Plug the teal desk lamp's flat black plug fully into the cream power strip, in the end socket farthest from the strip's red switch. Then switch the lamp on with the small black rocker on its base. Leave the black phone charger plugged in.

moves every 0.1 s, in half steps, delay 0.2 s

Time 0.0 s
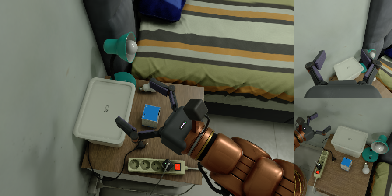C565 R493591292420507559560504580096e575547221

hold
R502506502500498496500
R502520502501494490494
R504542504500488478500
R505568507501480466491
R509592509500474454500e454484538
R511604511501472446491e422480543
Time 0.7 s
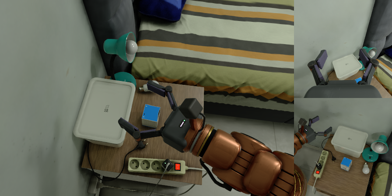C565 R494597293417516554554497584089e575547223

R513610511501470442500e405488546
R511616511501468440491
R513616509501468440500
R515612511501468440492
R515612511501468442500
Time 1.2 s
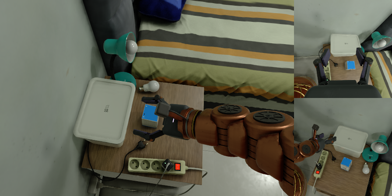C565 R496627296424558530520477595072e555545236

R513610511503468442492
R517612512503470442500
R517608514503470440491
R515608513503468442500
R513608513503470444495
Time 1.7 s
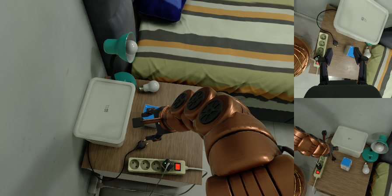C565 R500654298455588513481476595061e529557247

R507602509504474454500
R496596500505480464500e451576512
R488582495504486478500e463554515
R481568490503494490500e471544511
R483550490502498496500e477528506
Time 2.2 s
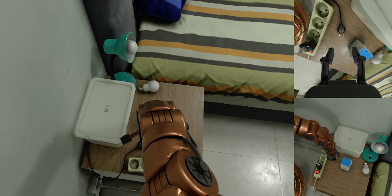C565 R502684300499600508448493585053e511580251

R485530493
R491516493
hold
R500500500
hold
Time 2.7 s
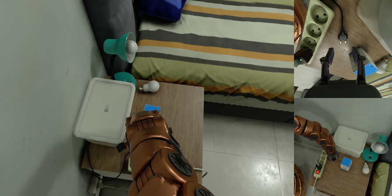C565 R498695298502600508446494584053e505588253

hold
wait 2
R496508500
R492518497
R486532495
R483542492500500500497
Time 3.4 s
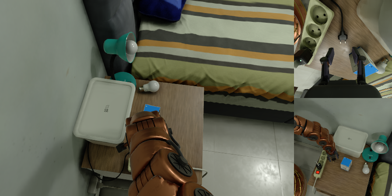C565 R498695298502600508446494584053e505588253

R481544490
R483540488500500502493
R487530491
R489520491
R493514493
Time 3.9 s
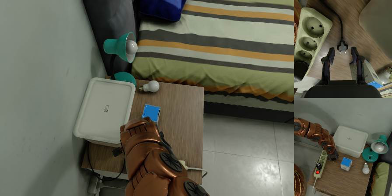C565 R493705296502600508446494584046e503596254

R494510495
hold
hold
R500504498500500500476
hold
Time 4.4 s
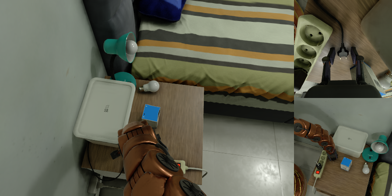C565 R491708295502600508446494584045e502598254

hold
hold
hold
hold
hold
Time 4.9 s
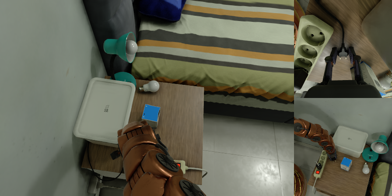C565 R492708294502600508445495584034e502598254

hold
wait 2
R502500504
R505492507
R512478505500500504500
R514468503495500508500
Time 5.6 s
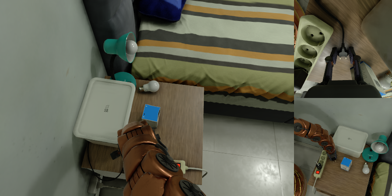C565 R492708295502600508445495584033e502598254

R510462497491498513500
R505462488484496521500
R498466476477496530500
R493470467471496535500
R491472469468496539500
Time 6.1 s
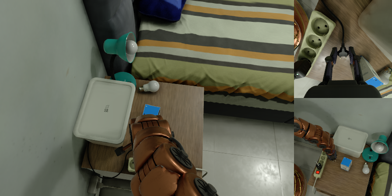C565 R494700294492600502445493583033e507590256

R491476471468494541500
R494482477468494541500
R494488481468496541500
R495490486468496541500
R497492488468496541500
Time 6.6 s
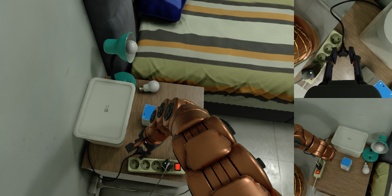C565 R492693286459588476443496582033e526588269

R499494488466498541500
R499494488468498541500
R499494488468496543500
R499494486468496541500
R501494490468498541500
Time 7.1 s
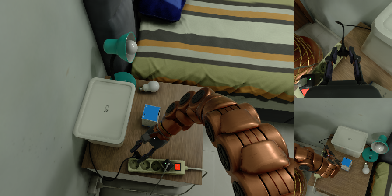C565 R491691283434559454442498581033e545603283

R499496488468498539500
R499500490471496535500
R497508486475496530500
R497514488484498521500
R495518489491500511500
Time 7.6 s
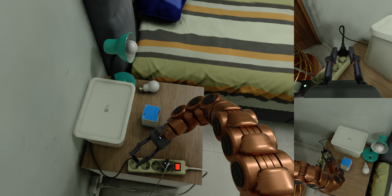C565 R490689280422518440439500579033e557629290

R495518491493500505500
R496514496
hold
R500502500
R500500500
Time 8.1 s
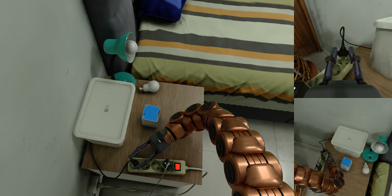C565 R489693277421504439439500579033e558642290

hold
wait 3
R500502500502500502500
R500506500
R500510500504500502500
R500514500504500502500
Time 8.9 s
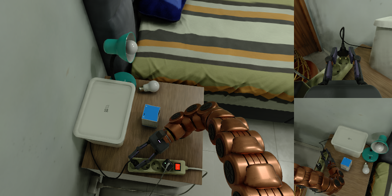C565 R489693277421505439439500579033e557642290

R500518500502500502500
R500520500
R500520498
R500518498
R500514500
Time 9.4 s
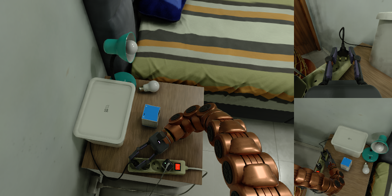C565 R489697277421504439438497579033e558646290

R500510500
hold
hold
hold
R500500500502500500515
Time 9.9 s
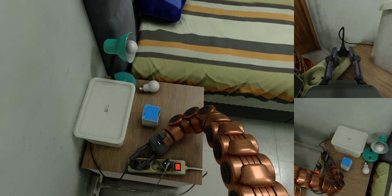C565 R489700277421504439439497579033e558650290

R500498500502500500507
R500494500
R500492500
R498488498500500500497
R496482498500500500484
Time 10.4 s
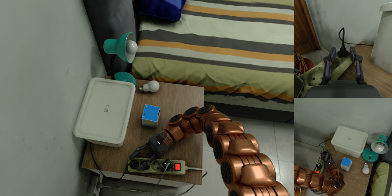C565 R489700277421504439439497579041e558649290

R496478496
R496478496500500500482
R496484498
hold
R500502500
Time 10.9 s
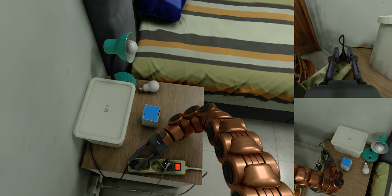C565 R488695276421504439439497579020e557644290

R500510500
R500518500
R500520498e508522497
R500520498
R500520498
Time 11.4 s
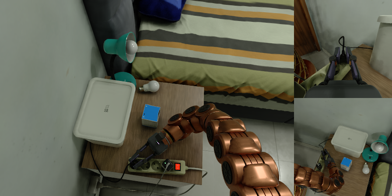C565 R488696276421504439439497579017e557645290

R498516498
hold
hold
R498510498500500496505
R500506498500500496508
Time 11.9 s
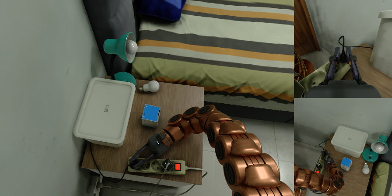C565 R488698276421503439439496579017e558648290

R504494502
R511478509
R524470522502502496500
R537466535507504493500
R550464551511510487500
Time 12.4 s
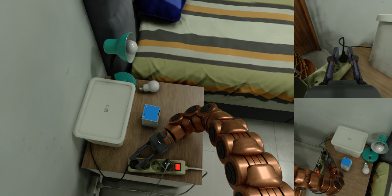C565 R489695278421505439439497579025e559645290

R559464562514516479497
R566464568517522471500
R568466572521524468495
R570464575523526466500
R569464577523528464497
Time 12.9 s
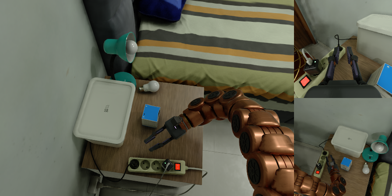C565 R502687291416523450448497586022e569626290

R570466575523526464500
R570466575523526464497
R559470578523526466500
R543474578521526470497
R509486581520524476500
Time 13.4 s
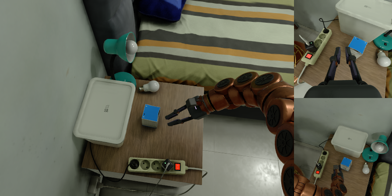C565 R523676313421559483471490595014e577598284

R474494582520522484497
R440508585517522489500
R420516589517522493500
R408520586516520497500
R408518588516520497493
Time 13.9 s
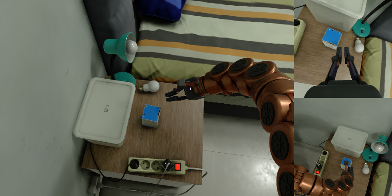C565 R521674334431572506487479597007e570591284

R410524582514520497500
R415528573514518499500
R429532556512514501500
R444536541510510501500
R462528523
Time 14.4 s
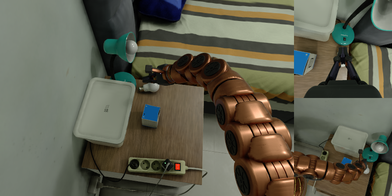C565 R497681357436572526503468595000e551603290

R477524510
R490512503
hold
hold
hold
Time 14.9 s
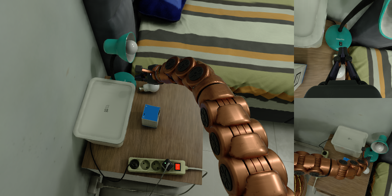C565 R490686362436571531506465594000e545612292

hold
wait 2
R491508505
R481518510
R467534515
R456544518
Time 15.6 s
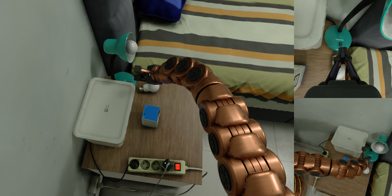C565 R489687363436571531506465593000e545613292

R454544520
R462538517
R475532512
R483526507
R492518503
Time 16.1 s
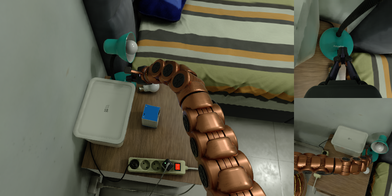C565 R480696367437571530505465594000e537630295

R496514502
R500514500
R500510500
hold
R500504500
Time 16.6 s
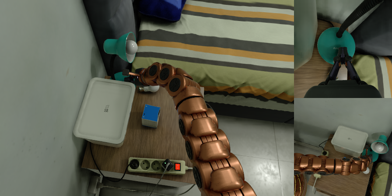C565 R477701368436571531506465593000e535638294

hold
hold
R500500500
R502494500
R508484497
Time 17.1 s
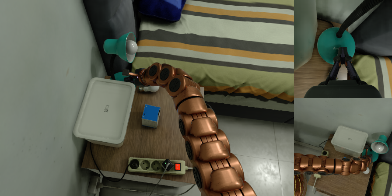C565 R477701368436571531506465593000e535638294

R515474493
R525458488
R536448481500500500514
R546442478500500500509
R550438476498498500534
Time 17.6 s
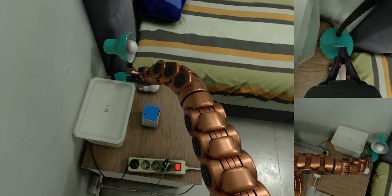C565 R481695366436570531507464593000e538628294

R551436474
R547438474498498498540
R538438479498498498540
R532448485498498500540
R521462488498498500534
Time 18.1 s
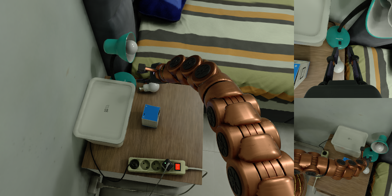C565 R494679360437570532507464593031e547605290

R513478491
hold
hold
hold
R500498500
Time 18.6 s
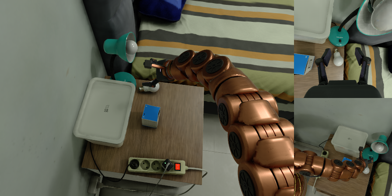C565 R499672358436571531506464593069e550596288

hold
hold
hold
hold
hold
hold
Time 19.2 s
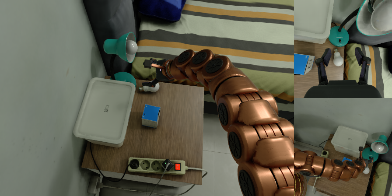C565 R498672358436571531506464593069e550596288

hold
hold
hold
hold
hold
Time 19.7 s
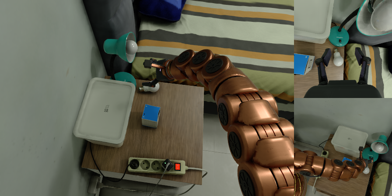C565 R498672358436571531506464593069e550596288

done
